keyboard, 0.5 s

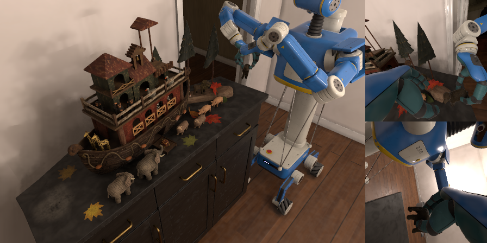R 311 663 1253, -8 84 -54, 92 -14 -36, 25, tips 16 27 124, 19 67 125, 4 65 125. L 285 579 1148, 12 91 41, 98 -4 -20, 54, tips 15 -12 124, 21 -81 125, 4 -81 125. Base. Camera 816, -3 63 77, 100 4 0

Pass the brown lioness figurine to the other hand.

R> f1 q1 x15 middle 0 -1 0 L> a2 f6 w29 i4 e9 j1
